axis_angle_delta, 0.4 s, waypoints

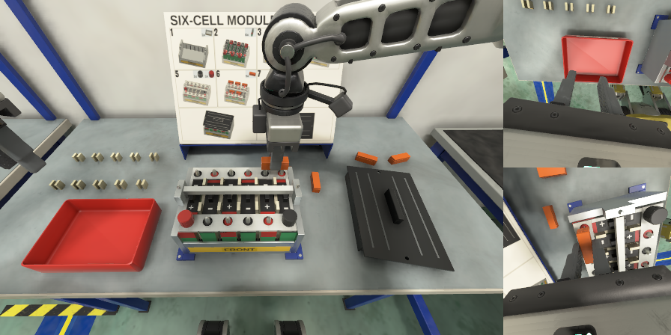R 392 -46 145, 0 0 -100, -100 -1 0, 17. L 319 342 217, 0 0 -100, -17 -99 0, 36. Base. Head 0 49. Camera 118 0 432, 66 0 -75, 0 -100 0

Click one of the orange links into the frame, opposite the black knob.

right position: 0.0 0.1 -1.2; rotation: -0.28 -0.90 0.33 0.1; gripper: 0.0
